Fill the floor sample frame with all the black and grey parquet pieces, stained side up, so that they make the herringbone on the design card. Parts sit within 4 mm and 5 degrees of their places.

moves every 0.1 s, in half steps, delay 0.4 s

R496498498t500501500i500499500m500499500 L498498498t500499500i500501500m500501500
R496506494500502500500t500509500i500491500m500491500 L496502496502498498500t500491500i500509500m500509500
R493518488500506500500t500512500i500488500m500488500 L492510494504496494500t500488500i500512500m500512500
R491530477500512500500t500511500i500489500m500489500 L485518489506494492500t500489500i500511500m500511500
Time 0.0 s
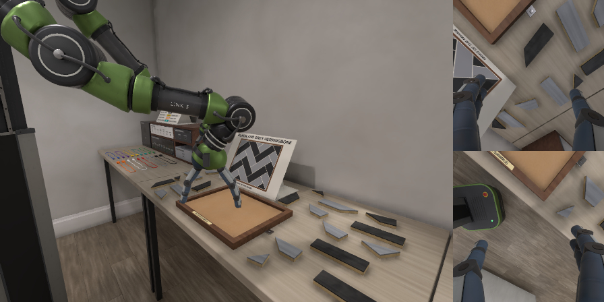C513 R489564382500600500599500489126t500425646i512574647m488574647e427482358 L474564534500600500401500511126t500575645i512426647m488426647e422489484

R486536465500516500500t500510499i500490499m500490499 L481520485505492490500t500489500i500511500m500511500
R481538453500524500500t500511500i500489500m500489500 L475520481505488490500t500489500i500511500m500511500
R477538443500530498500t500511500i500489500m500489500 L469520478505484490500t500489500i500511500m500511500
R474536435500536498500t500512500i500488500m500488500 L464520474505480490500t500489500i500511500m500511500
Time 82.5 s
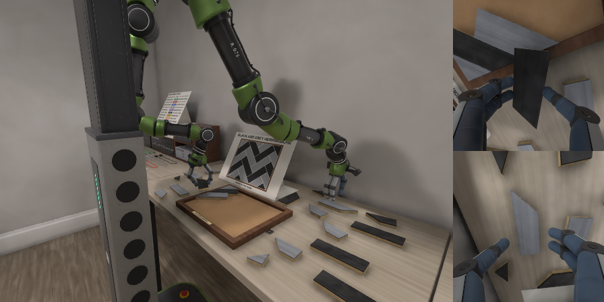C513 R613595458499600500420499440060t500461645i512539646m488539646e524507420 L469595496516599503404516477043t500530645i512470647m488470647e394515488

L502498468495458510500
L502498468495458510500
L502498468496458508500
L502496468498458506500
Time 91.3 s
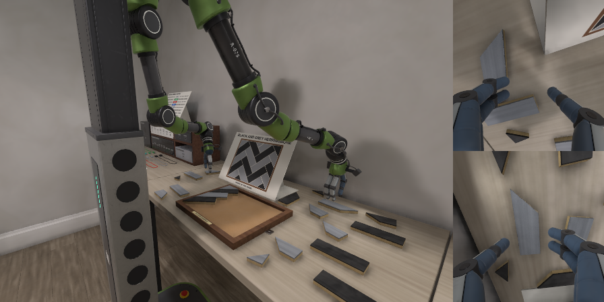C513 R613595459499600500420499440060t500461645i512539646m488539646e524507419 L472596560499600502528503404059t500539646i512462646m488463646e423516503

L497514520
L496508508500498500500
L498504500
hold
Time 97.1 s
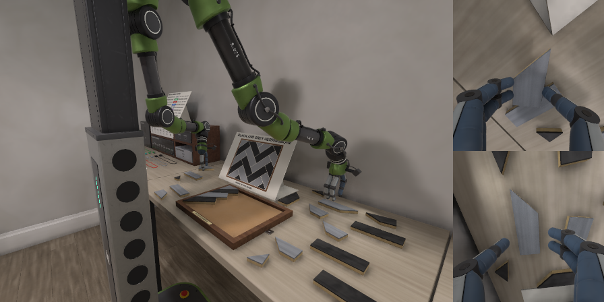C513 R613595458499600500420499440060t500461645i512539646m488539646e524507419 L463595563505599511492511401043t500530645i512470646m488470646e421516501

L477498453504540504500
L479500453504540504500
L479500451502540504500
L481498451502542504500
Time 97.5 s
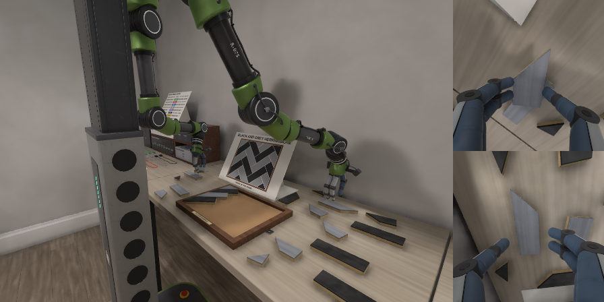C513 R613595458499600500420499440060t500461645i512539646m488539646e524507419 L459595554510598515467518407043t500530645i512470646m488470646e414517490

L481498451502542504500
L483498453502542504500
L483498453500542506500
L483498451498542506500
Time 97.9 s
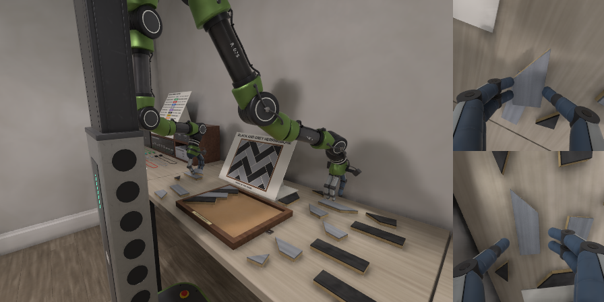C513 R613595458499600500420499440060t500461645i512539646m488539646e524507420 L455595546512598515445519419043t500530645i512470646m488470646e409517483

L485498451496542506500
L487500451496542506500
L489500453496542506500
L493500452498542506500
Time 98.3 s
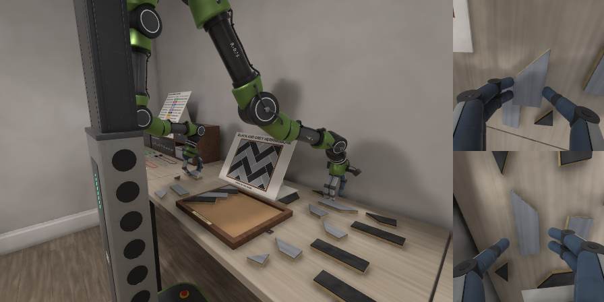C513 R613595458499600500420499440060t500461645i512539646m488539646e524507420 L452595537512598513425518436043t500530645i512470646m488470646e404516478

L495498454498542506500
L495498454496542506500
L495498456496538504500
L494500468498526502500
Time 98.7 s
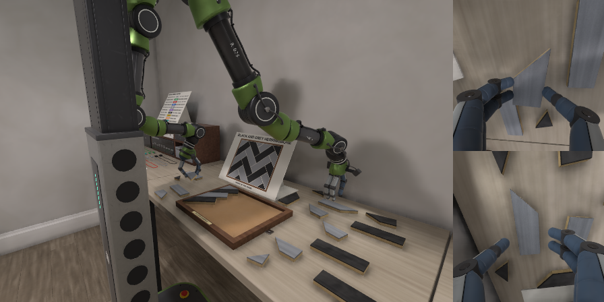C513 R613595458499600500420499440060t500461645i512539646m488539646e524507420 L450595529511599508410514458043t500530645i512470646m488470646e398514475

L497500484
L498500496500504500500
hold
hold
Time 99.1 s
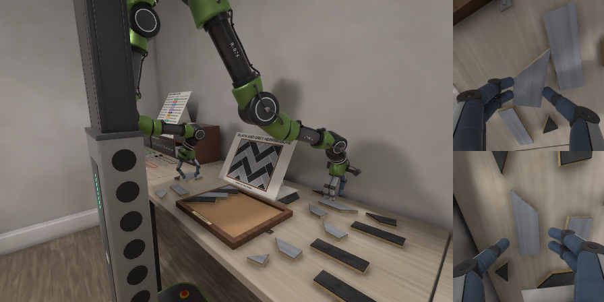C513 R613595458499600500420499440060t500461645i512539646m488539646e524507420 L450595520509600504402510482043t500530645i512470646m488470646e392513476

L499500484498514502500
L498500466498528504500
L497500454498540506500
L497500450498542506500
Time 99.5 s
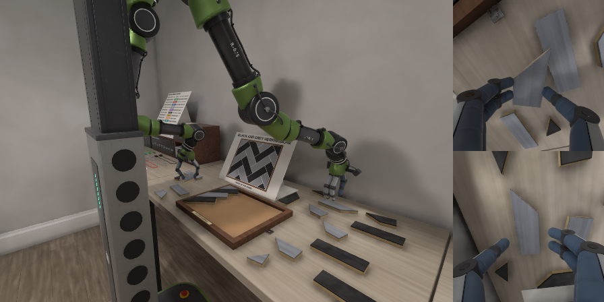C513 R613595458499600500420499440060t500461645i512539646m488539646e524507420 L449595518509600503401509488043t500530645i512470646m488470646e391513476

L499500450498542504500
L501500450498542500500
L503500452500542500500t500492499
L503500452500542500500
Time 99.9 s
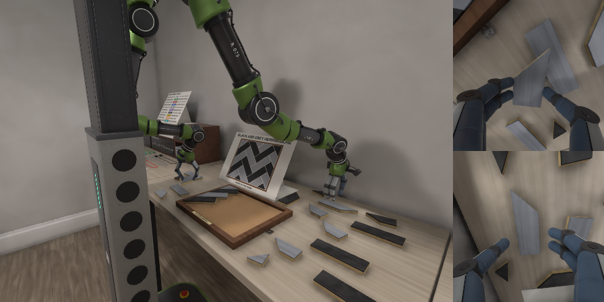C513 R613595458499600500420499440060t500461645i512539646m488539646e524507420 L449595513506600501400506504043t500530645i512470646m488470646e388513478

L505500452498542502500
L507500449498542502500
L509498449498542502500
L509498449500542502500
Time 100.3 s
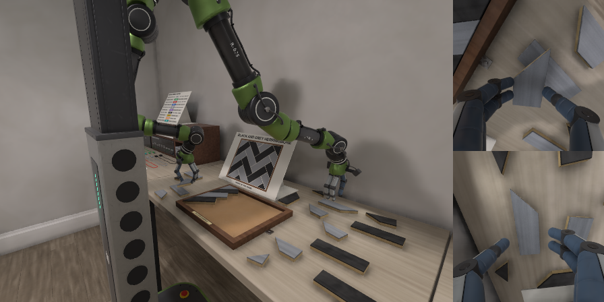C513 R613595458499600500420499440060t500461645i512539646m488539646e524507420 L450595504505600500405505530043t500530645i512470646m488470646e383512484

L509498451500542500500
L511500451500542500500
L513500451498542500500
L513498451498542500500
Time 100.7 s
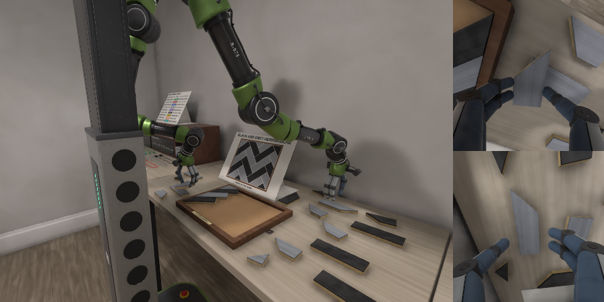C513 R613595458499600500420499440060t500461645i512539646m488539646e524507420 L451595496503600499414504551043t500530646i512470646m488470646e382511492

L513498451500542500500
L515498449500542500500
L517500449500542500500
L517500447500542502500
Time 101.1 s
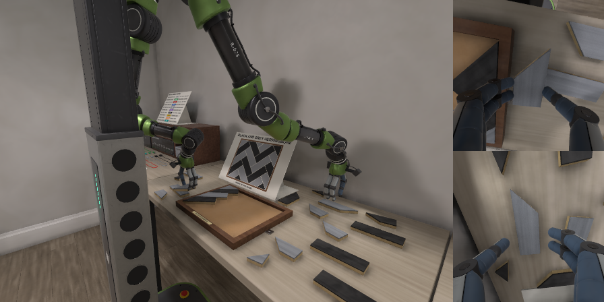C513 R613595458499600500420499440060t500461645i512539646m488539646e524507420 L453595488503600498430503571043t500530646i512470646m488470646e385512499

L519500447502542502500
L521498447504542502500
L521500447504542500500
L523500447502542500500
